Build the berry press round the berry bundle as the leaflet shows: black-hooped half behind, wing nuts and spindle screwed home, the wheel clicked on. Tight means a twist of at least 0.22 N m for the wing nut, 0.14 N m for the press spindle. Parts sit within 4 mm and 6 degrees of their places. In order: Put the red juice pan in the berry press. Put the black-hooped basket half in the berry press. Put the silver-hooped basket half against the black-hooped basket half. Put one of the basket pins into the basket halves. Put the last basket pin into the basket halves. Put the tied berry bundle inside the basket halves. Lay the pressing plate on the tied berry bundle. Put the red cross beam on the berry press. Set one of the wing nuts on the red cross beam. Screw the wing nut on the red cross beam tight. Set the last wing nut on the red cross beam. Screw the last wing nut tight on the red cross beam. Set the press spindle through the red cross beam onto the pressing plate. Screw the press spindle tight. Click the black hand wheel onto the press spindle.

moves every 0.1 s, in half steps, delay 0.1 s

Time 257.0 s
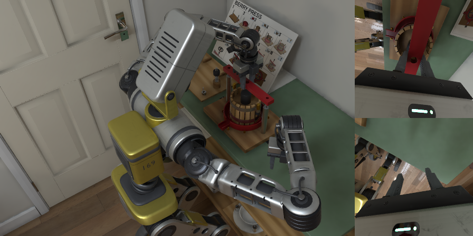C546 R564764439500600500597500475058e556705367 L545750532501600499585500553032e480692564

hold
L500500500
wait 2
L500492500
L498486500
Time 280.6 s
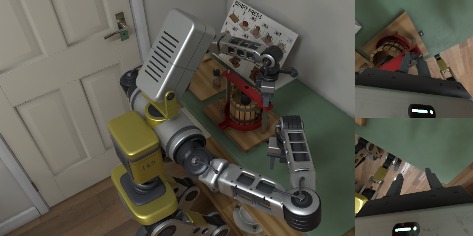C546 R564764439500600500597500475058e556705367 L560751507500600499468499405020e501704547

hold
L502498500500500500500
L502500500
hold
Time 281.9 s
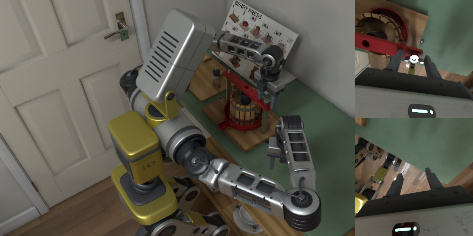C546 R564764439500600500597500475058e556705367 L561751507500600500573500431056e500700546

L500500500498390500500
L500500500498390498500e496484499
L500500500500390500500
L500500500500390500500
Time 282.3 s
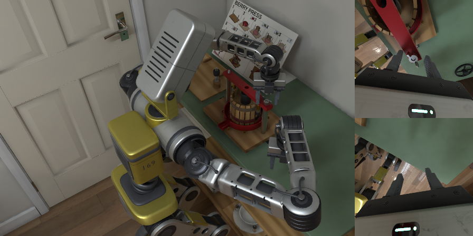C546 R564764439500600500597500475058e556706367 L560751507500600500600500506056e499697546

L500500500500390500500
L500500500500390500500
L500500500500390500500
L500500500500390500500
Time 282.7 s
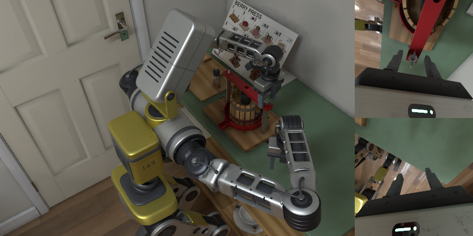C546 R564764439500600500597500475058e556706367 L561751507500600500564500577056e499695545

L500498500500390500500e496478493
L500500500500390500500
L500500500500390500500
L498502498500390500500
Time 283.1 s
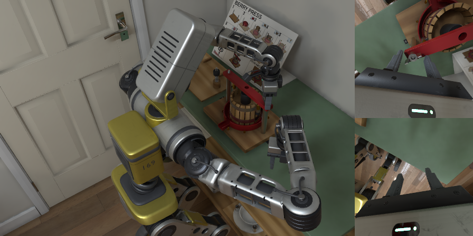C546 R564764439500600500597500475058e556705368 L561751507500600500487500599056e498691543

L500500498500390500500
L500500500500390500500
L500500500500390500500e495476487
L500500500498390500500
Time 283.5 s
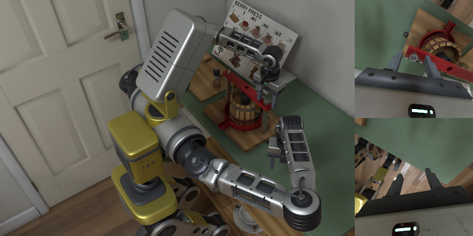C546 R564764439500600500597500475058e556705368 L561751507500600500419500558056e498686541

L500498500500390500500
L500500500500390500500
L500500500500390500500
L498500500500390500500
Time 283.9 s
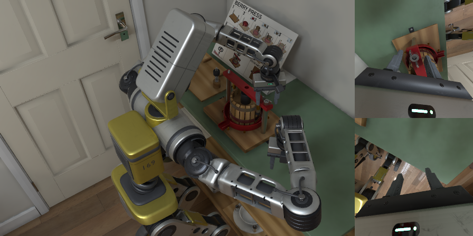C546 R564764439500600500597500475058e556705368 L561751507500600500402500480056e497682538

L500498500500398500500
L500500500500436500500
L502500502500476500500
hold
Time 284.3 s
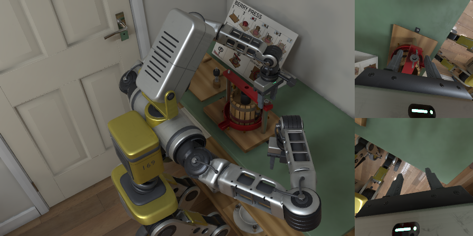C546 R564764439500600500597500475058e556705368 L561751507500600500423500436056e496680536

L500500500500500500460
L498500498500502500460
L500500500500502500460
hold
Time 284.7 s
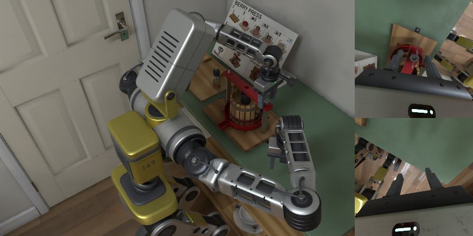C546 R564764439500600500597500475058e556705368 L561751507500600500423500436056e496680536

L500500500
hold
L500500500500500500474
hold
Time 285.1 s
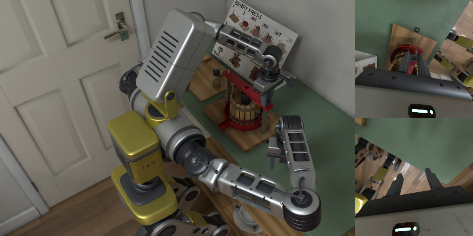C546 R564764439500600500597500475058e556705367 L560751507500600500423500436020e496680536

hold
hold
L502500502500544498500
L502500502500590498500
L502500502500610500500
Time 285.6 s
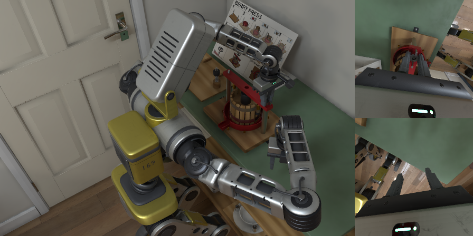C546 R564764439500600500597500475058e556705367 L560751507500600500407500464020e497682538

L502498502500610500500
L502498502500610498500e501516512
L500498502500610498500
L500498502500610500500
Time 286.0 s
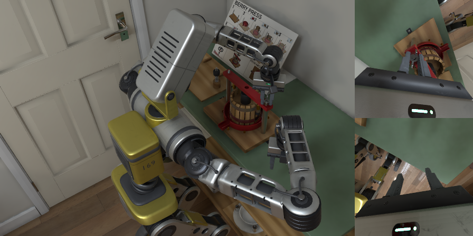C546 R564764439500600500597500475058e556706367 L561751507500600500410500544020e497686540

L500498502500610500500
L500498502500610498500
L500498502500610498500
L500498502500610500500
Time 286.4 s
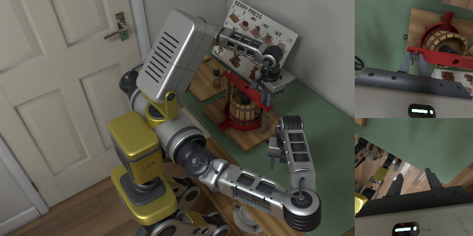C546 R564764439500600500597500475058e556706367 L561751506500600500471500596020e498690543

L500498502500610500500
L498498502500610500500e500510508
L499498504500610498500
L499498504500610498500
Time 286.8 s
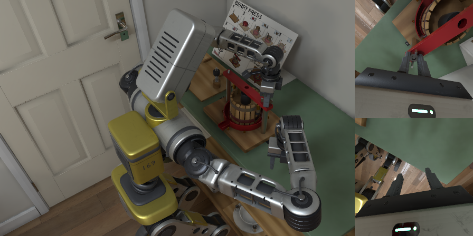C546 R564764439500600500597500475058e556705367 L560751506500600500550500587020e499693544

L499498504500610500500
L499498504502610500500
L499498504502610500500
L501498506502610500500
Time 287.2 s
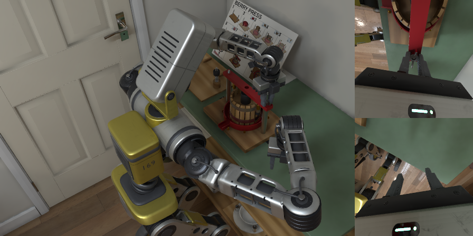C546 R564764439500600500597500475058e556705367 L560751506500600499597500523020e500697546

L501498506502610500500
L501498506502610498500
L501498506502610498500e497504505
L501498506502610498500
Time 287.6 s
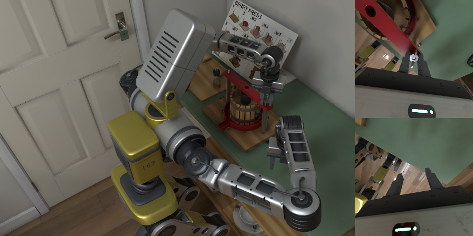C546 R564764439500600500597500475058e556705367 L560751506500600499583500444020e500700546

L501498506502610498500
L503498505502610498500
L503498505502610498500
L503498503502610498500
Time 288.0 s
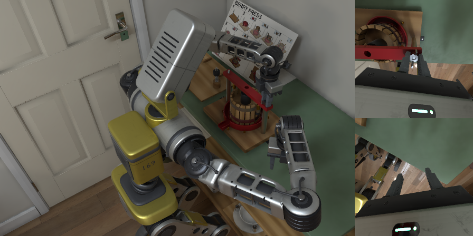C546 R564764439500600500597500475058e556705367 L560751506500600500516500401020e500702547

L503498503500602498500
L503498503500564498500
L503496503500524498536
hold
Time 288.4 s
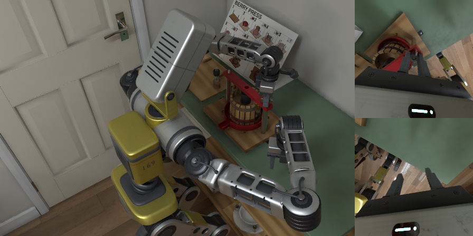C546 R564764439500600500597500475058e556705367 L560751507500600500467500406026e501704547

hold
hold
hold
hold
L500502500500454500500
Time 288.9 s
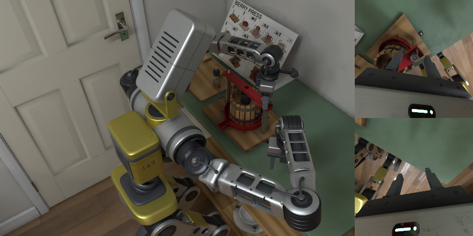C546 R564764439500600500597500475058e556705367 L561751507500600499467500406056e500703547

L500500500500408502500
L500500500500392502500e497484497
L500500498500390500500
L500500500500390500500
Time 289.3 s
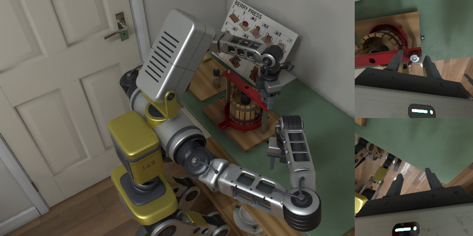C546 R564764439500600500597500475058e556705367 L561751507500600500539500408056e500701546

L500500500500390500500
L500500500500390500500
L500500500500390500500
L500500500500390500500
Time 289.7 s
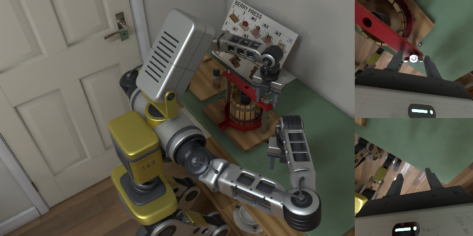C546 R564764439500600500597500475058e556705367 L560751507500600500594500466056e500699546

L500500500500390500500e497480495
L500500500500390500500
L500498500500390500500
L500498500500390498500
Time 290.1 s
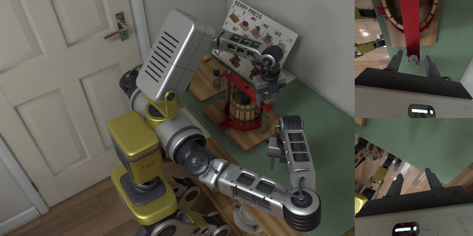C546 R564764439500600500597500475058e556705367 L560751507500600500589500545056e499695545

L500500500500390500500
L500500500498390500500
L502500500500390500500
L500500500500390500500
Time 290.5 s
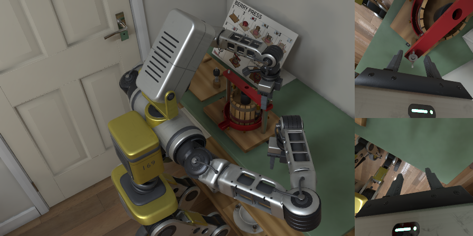C546 R564764439500600500597500475058e556705367 L561751507500600500528500596056e499693544

L500500500500390500500
L500500500500390500500
L500500500500390500500e495476489
L500500500500390500500
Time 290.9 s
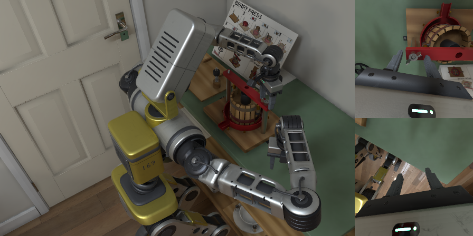C546 R564764439500600500597500475058e556705367 L561751507500600500449500586056e498689542

L498500500500390500500
L500500500500390500500
L500500500500390500500
L500500500500390500500
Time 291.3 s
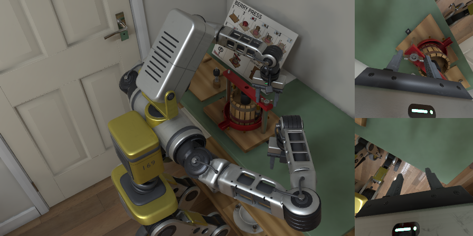C546 R564764439500600500597500475058e556705367 L561751507500600500402500521056e497685540

L500500500500390500500
L500500500498390500500
L500500500498398500500
L500500500500436500500
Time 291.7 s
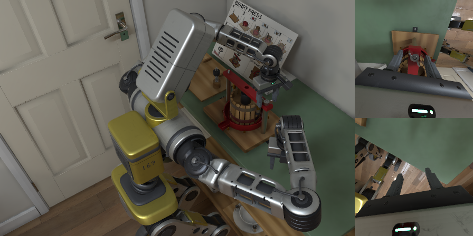C546 R564764439500600500597500475058e556705367 L561751507500600500417500445056e497681537

L500498500500476500500
hold
L500500500500500500460
L500500500500500500460
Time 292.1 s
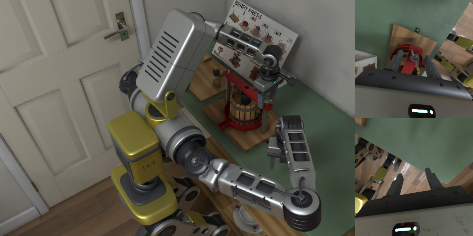C546 R564764439500600500597500475058e556705367 L561751507500600500423500436054e496680537

L500500500500500500460
L500500502500500500477
hold
hold
L503500503500546500500
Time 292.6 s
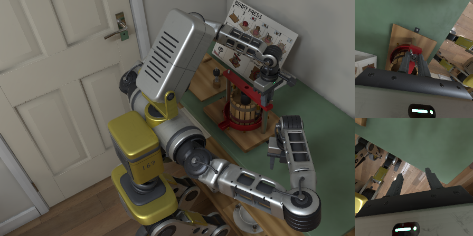C546 R564764439500600500597500475058e556705367 L560751507500600500423500436020e496680537

L503500503502592500500e502512510
L503500503502610498500
L503500503500610498500
L500500502500612500500
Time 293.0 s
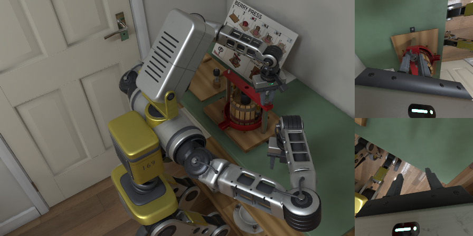C546 R564764439500600500597500475058e556705367 L560751507500600500400500504020e497684539

L500500502502612500500
L500500502502610498500
L500500502500610500500
L500500502500610500500
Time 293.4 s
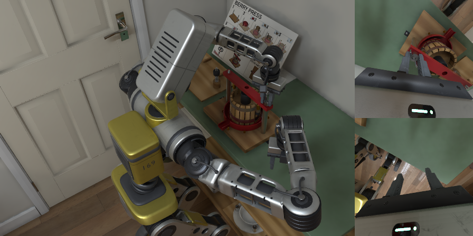C546 R564764439500600500597500475058e556705367 L561751506500600500435500576020e498689542

L500500502500610500500
L498500502500610500500
L499500504500610500500e500512508
L499498504500610500500
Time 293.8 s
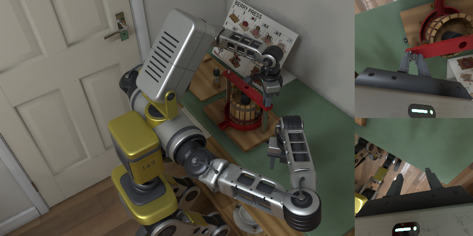C546 R564764439500600500597500475058e556705367 L561751506500600500511500599020e499692544

L499498504500610500500
L499498504500610500500
L499498504500610500500
L499498504500610500500
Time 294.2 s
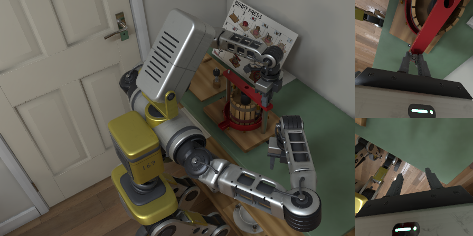C546 R564764439500600500597500475058e556705367 L560751506500600500580500560020e499696545

L499498506500610500500
L501498506500610498500
L501498506502610498500e499506504
L501498506502610500500
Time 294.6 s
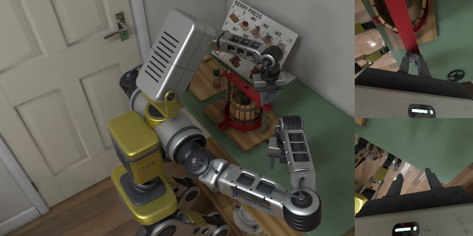C546 R564764439500600500597500475058e556705367 L560751506500600499598500482020e500699546

L501498506502610500500
L501498506502610498500
L503498505502610498500
L503498505502610498500
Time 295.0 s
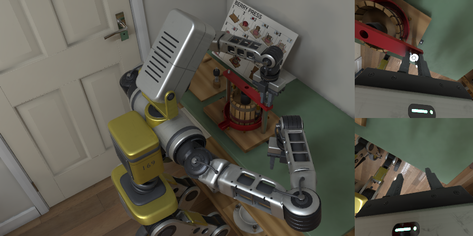C546 R564764439500600500597500475058e556705367 L560751506500600499554500416020e500701547

L503498503502602498500
L503498503500564500500
L503498503500524500500
hold
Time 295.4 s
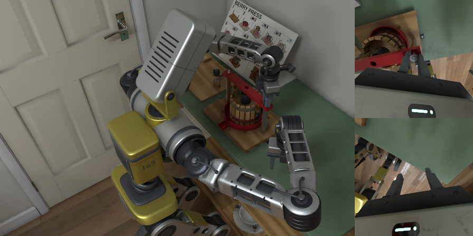C546 R564764439500600500597500475058e556705367 L560751506499600500508500400020e501703546

hold
L503498503502502498536
hold
hold
hold
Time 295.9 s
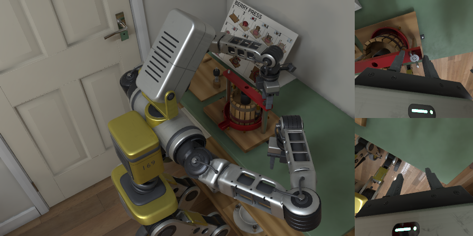C546 R564764439500600500597500475058e556705368 L561751507500600500508500400056e501703547

hold
hold
L500482500
L497464503500498500505
L489448513500488500500
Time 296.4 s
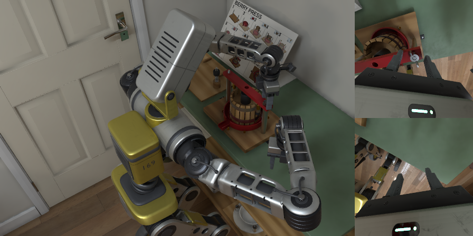C546 R564764439500600500597500475058e556705367 L561749507500600500507500400060e500701546

L478446530498478500497
L468464540498470500500e465474535
L460488548500464500500
L458498551500462502500
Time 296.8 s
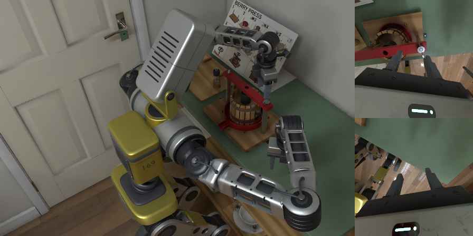C546 R564764439500600500597500475058e556705367 L555740514501600500525499403058e493696553

L461500552500462502500
L461500552500462500500
L458500551500462500500
L458500551500462502500
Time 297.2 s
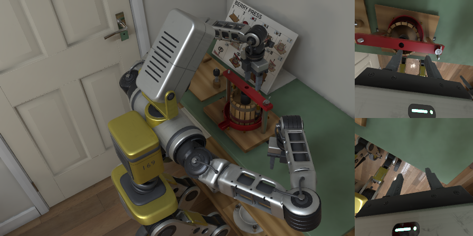C546 R564764439500600500597500475058e556705367 L547740525501600500552499414058e484696563

L461500552500460502500
L461500552500460500500
L460500550500462500500
L460500550500462500500
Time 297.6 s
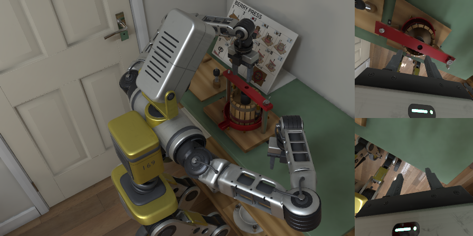C546 R564764439500600500597500475058e556705367 L538740536501600500574500433058e473697570

L460500550500462500500
L460500550500462500500e447498520
L460500550500462502500
L460498550500462502500
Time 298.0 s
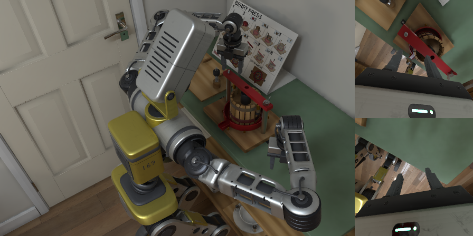C546 R564764439500600500597500475058e556706367 L529740547501600500590499457058e462697575

L460500550500462500500
L460500550500462500500
L460500550500462500500
L461500552500462500500
